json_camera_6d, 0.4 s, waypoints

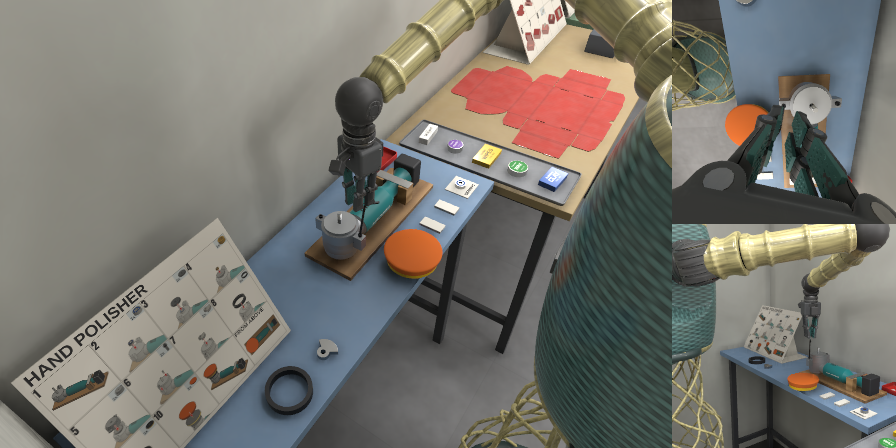R 51 -58 1065, 4 71 70, -57 -56 60, 16. Base. Camera 929, -4 -71 -71
{"arm": {"position": [0.051, -0.058, 1.065], "rotation": [-0.823, 0.423, -0.380, -0.567, -0.563, 0.601], "gripper": 0.016}, "base": [0.000, 0.000, 0.000]}

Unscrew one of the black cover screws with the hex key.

{"arm": {"position": [0.052, -0.049, 1.072], "rotation": [-0.937, 0.270, -0.220, -0.346, -0.650, 0.677], "gripper": 0.016}, "base": [0.000, 0.000, 0.000]}
